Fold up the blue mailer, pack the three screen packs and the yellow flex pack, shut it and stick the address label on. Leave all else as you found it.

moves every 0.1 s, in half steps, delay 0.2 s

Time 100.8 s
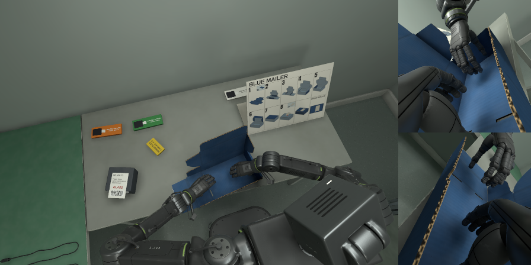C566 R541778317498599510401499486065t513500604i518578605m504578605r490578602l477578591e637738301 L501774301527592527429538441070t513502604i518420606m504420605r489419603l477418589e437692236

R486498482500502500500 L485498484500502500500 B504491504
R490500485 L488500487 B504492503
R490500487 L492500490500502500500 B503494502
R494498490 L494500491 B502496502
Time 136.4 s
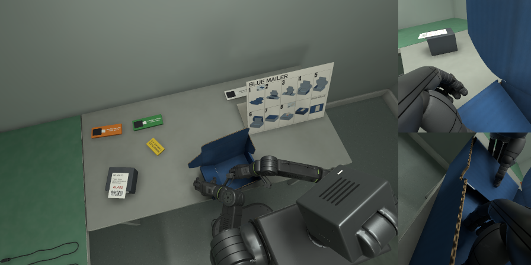C566 R540783315498599510400499491065t512500604i516578605m504578605r490578602l477578591e636742301 L499772309492583555600506505063t516501605i517428605m503424605r490425602l477432593e515744211

L504516494i500505500m500505500r500505500l499497498e529496493
L502512495i500505500m500505500r500505500l499497498
Lt496500500i500505500m500505500r500505500l499494499
L497506499i500505500m500505500r500505500l500495500
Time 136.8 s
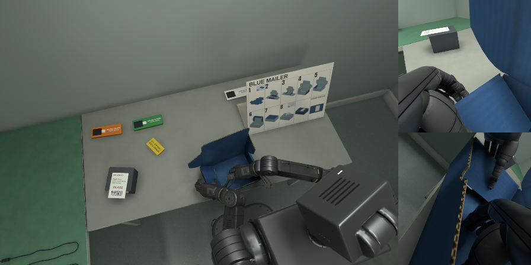C566 R540783315498599510400499491065t512500604i516578605m504578605r490578602l477578591e636742301 L500774308492583555600506505059t516503605i517434605m503430605r490430602l477430592e520744210

Li500505500m500505500r500505500
Li500505500m500505500r500505500
L497502499i500505500m500505500r500505500
L496500500500500496500t497499500i500505500m500505500r500505500
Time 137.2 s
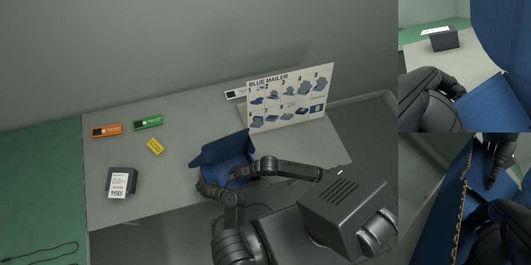C566 R540783315498599510400499491065t512500604i516578605m504578605r490578602l477578591e636742301 L500774308492583555600506505054t516504605i517440605m504436605r490436602l477424592e520744210

L495498498503500492500i500505500m500505500r500505500
L495496498504500488500i500505500m500505500r500505500
L497496497504500490500i500505500m500505500r500505500
L497496499503500492500i500505500m500505500r500505500
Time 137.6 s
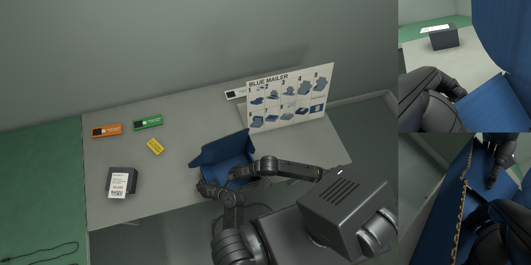C566 R540783315498599510400499491065t512500604i516578605m504578605r490578602l477578591e636742301 L499774308495582556600503506049t516505604i517446605m504442605r490442602l477425592e520743209

L498498501502500495500i500505500m500505500r500505500
Li500506500m500505500r500505500
Lm500506500r500505500
Li500500499m500506500r500505500
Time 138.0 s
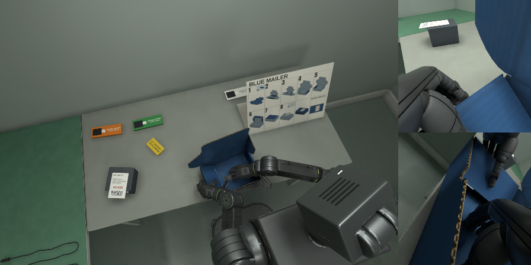C566 R540783315498599510400499491065t512500604i516578605m504578605r490578602l477578591e636742301 L499773308498582558600499506044t515506604i517451606m504448606r490448602l477425592e519743209

Lm500506499r500505500
L500502500m500506499r500505500
Li500501500m500501500r500505500
Lt498483502i500508498m500502499
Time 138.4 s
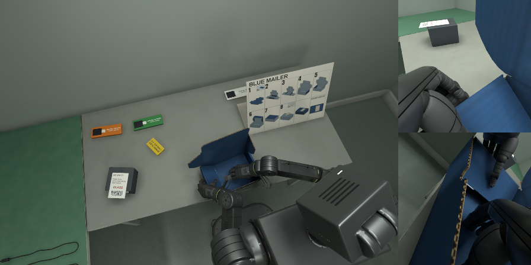C566 R540783315498599510400499491065t512500604i516578605m504578605r490578602l477578591e636742301 L499773308498582558600498506041t515506604i517450605m504454605r490454602l477425592e519743209

Lt499469500i500514494m500505496l500501500
Lt500460497i499518492m500508495
L500500500t500469497i499518492m501509495l500501500
Lt501471491i496523490m502515495r500505500l500502500
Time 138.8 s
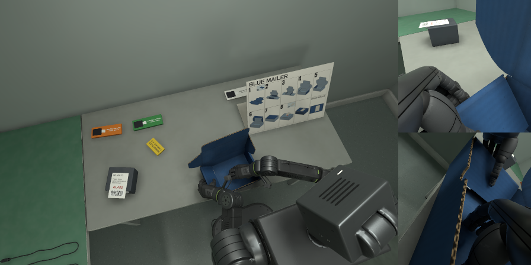C566 R540783315498599510400499491065t512500604i516578605m504578605r490578602l477578591e636742301 L499773308498582558600498506020t515488606i519454604m503457603r490457602l477426592e519743209

Lt501474490i494526488m501514496
Lt501473490i497525488
Lt500476492i497522490l500501500
Lt499480494i497518491m501507497
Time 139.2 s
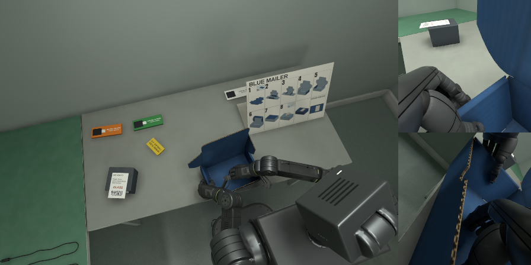C566 R540783315498599510400499491066t512499604i516578605m504578605r490578602l477578591e636742301 L498773308497582558600499506012t516484605i518458605m504461605r490462602l477428592e519743208

Lt499485497i498515493m500506498
Lt498490498i498512495m500504498
Lt498494499i498510496m499503499
Lt498490498i498514494m501507496
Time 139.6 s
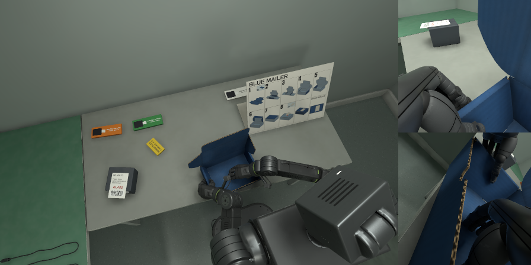C566 R540783315498599510400499491066t512499604i516578605m504578605r490578602l477578591e636742301 L498773308497582558600499506013t516485605i518458605m503461606r490462602l477429592e519743209

Rt500501501i501501501m500501500r500501500l499502499 L503502501t499479495i496520490m501510494l500501500
R503506501t500500501i501502500m500502500r500502500l499503499 L500502500t500472491i497523487m501513492
R503490501t500499500i501503500r500503500 L497504497m501512493
R491478504m500502500r500502500 L497504497t499471491l500501500
R454476508503500501500t501498500i501502500l500502499 Lm501509494
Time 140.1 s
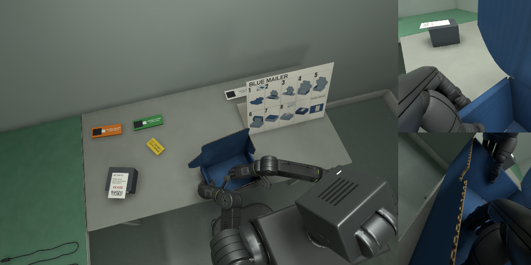C566 R540783315498599510400499491066t512500605i517578605m504579605r490580602l477579590e636742301 L498773308498582558600499506012t516486604i518460605m503463605r490462602l477430592e519743208

R416482510 L499502498l500501500
R386490511504500500500 Ll500501500
R388500510
R421520508
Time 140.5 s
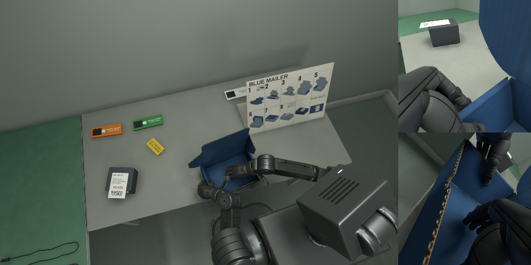C566 R532780317498599511400499491070t513497605i518581605m504581605r490581602l477580590e626743303 L498773307498582558600498506011t517486604i518461604m504464604r490462602l477431592e518743208

R460534503
R487530499 Li497519489m501507496l500501500
hold
R502514499t500502500 L499500498501500497500
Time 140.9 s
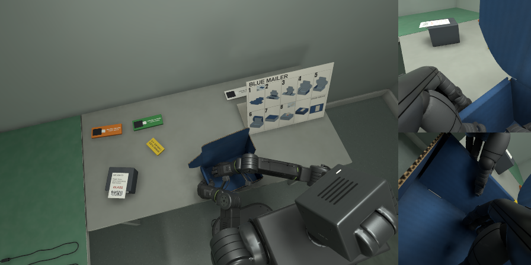C566 R519783318498599512400499491071t513497605i518580605m504581605r490581602l477580590e616744304 L498773307498582558600498506011t517487604i518462604m504465604r490462602l477431592e518743208

R502514499 L497498499502500495500
Rt501503500 L497496499502500495500t497471491m501509494l500501500
Rt501504501 L497494499503500492500
Ri501502500
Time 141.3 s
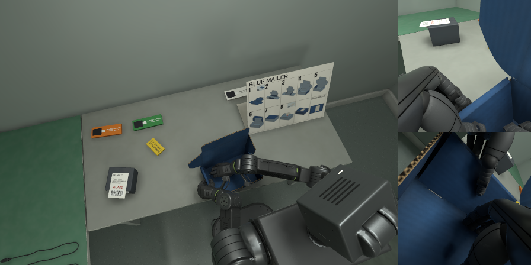C566 R519783318497599512400498491072t512496604i517580605m504581605r490581602l477580590e616744304 L498773307499581558600497506011t516486604i518461604m503464605r490462602l477432592e518743208

Rt501505501 L497492497504502494500
hold
Rt501506501
Ri501503500 L497492499501500497500
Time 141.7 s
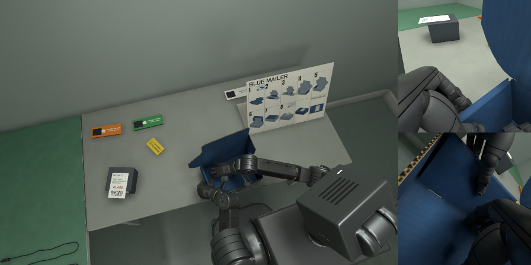C566 R519783318497599512400498491071t512496604i517579605m504581605r490581602l477580590e616744304 L498773307502580559600493506011t515486604i517461604m504464605r490462602l477433592e517743207

Rt501506501
Rt501506501 L499492498
Rt501507501
Rt502507501
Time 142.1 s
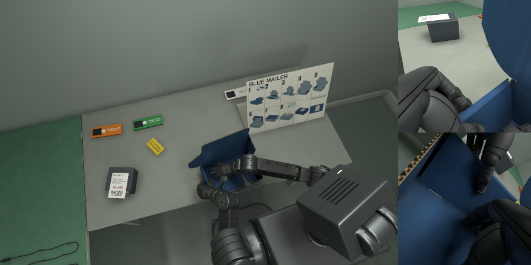C566 R519783318497599512400498491071t512497604i517580606m504581605r490581602l477581590e616744304 L497773307503580559600492506011t515486604i517461604m504464605r490462602l477433592e517743207

Ri502503499
hold
Lt499472493i498517491m500508495l500501500
Rt502508501 L504494500493502505500t499487498i499508496m500504498
L510494503486502514500t500501500i500499500m500499500l500499500e525508520
L515496505476500520500r500499500l500498500e549510532
Rt502509501 L518500508473500524500t500502499i500499500m500499499r500498500l500497500e567508538
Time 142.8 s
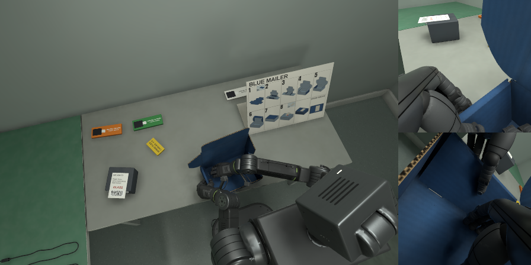C566 R519783318498599512400499491071t512497604i518581605m504581605r490581602l477581590e616744304 L498772308500582557600496506013t515486605i517459605m504462606r490462602l477434592e518743208

L517508506476500520500t500502500m500499499r500497500l500497500e558506533
L513514506t499503499i500500499m500498499r500495500l500496500e538504519
L510520504t498505500i500489499m501485500r500486500l501494500
Ri502501500 L509524505t498502500i500485497m501483498r500483500l501495499
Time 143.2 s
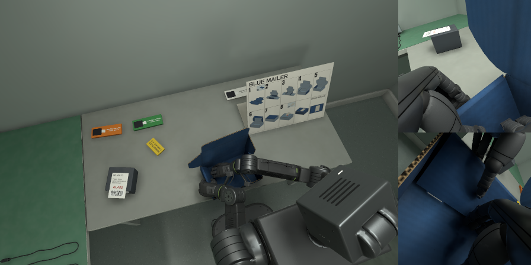C566 R519783318498599512400499491071t512497604i517581605m504581605r490581602l477581590e616744304 L500773308490588546599508506023t515490604i518452606m504457606r490458602l476429592e527744213

Rt503509501 L508522503t498497500i499485497m500484498r500487500l501498500
Rt503509501 Lt499494500i500489498m499492499r500492500l500499500
Lt499493501i500498501m499498501r500495500l500501500
Rt503509501 Lt499494501i500503502r500497500l499500500
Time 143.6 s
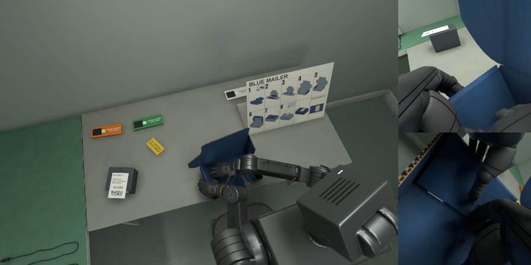C566 R519783318498599512400499491071t512497604i518582605m504581605r490581602l477581590e616744304 L501776309490588546599509506038t513489604i517437603m504440604r490443602l477425592e528744214

Lt499494500l499501500
Rt503510502i501500501 Lt499494500m500501500l500503500
Lt499494499l501506500
Ri501499501 Lt499494499l500504500
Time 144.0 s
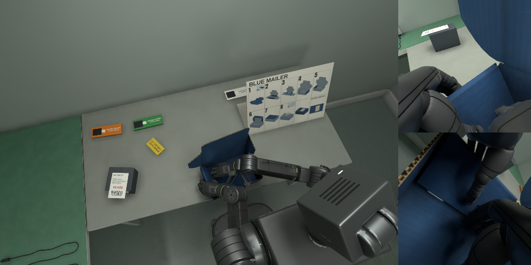C566 R519783318498599512400499491071t512498604i518582605m504581605r490581602l477581590e615744304 L501776309490588546599508506033t513485605i517440605m504441605r490440602l477428592e528744214

Rt502507501i501501500 L496500500t499494499l500504500
Rt501506501i500498500m500499500 Ll500505500
Rt501510501i500496501m500497500 Lt500495499l500506500
Rt501515501i500493501m500496500 Lt500495499l500506500
